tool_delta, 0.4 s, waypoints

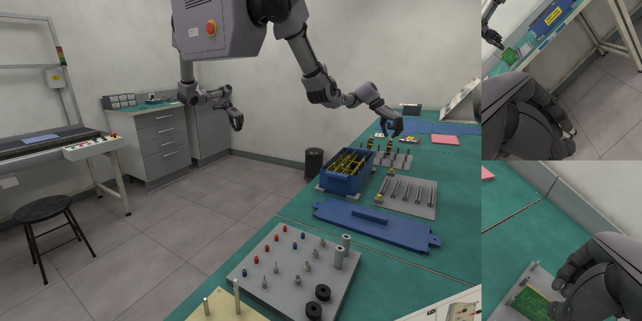R 659 323 1058, 4 100 -3, 82 -5 -57, 13, tips 15 33 124, 22 61 125, 5 61 126, -11 40 66, -27 38 59. L -48 355 1458, 10 99 -3, -69 9 72, 8, tips 15 -35 124, 21 -58 125, 5 -58 125, -11 -40 66, -27 -38 59. Base. Camera 427, -2 36 93, 100 6 0

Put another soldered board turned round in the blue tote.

R501500519499500500499t500500500i500500500m500500500r500500500l500500500 L499500500500500500501t500500500i500500500m500500500r500500500l499500500 B500500500
